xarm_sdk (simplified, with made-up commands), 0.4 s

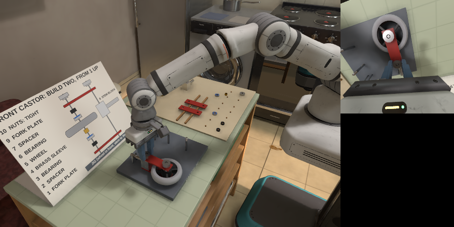R 487 567 881, 0 0 -100, 8 100 0, 25. Camera 87 975 1453, 48 -65 -59, -81 -59 -1
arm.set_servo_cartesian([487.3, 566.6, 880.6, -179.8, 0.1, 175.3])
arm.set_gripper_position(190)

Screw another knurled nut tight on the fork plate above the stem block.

arm.set_servo_cartesian([487.2, 566.4, 880.2, -180.2, 0.2, 119.7])
arm.set_gripper_position(102)
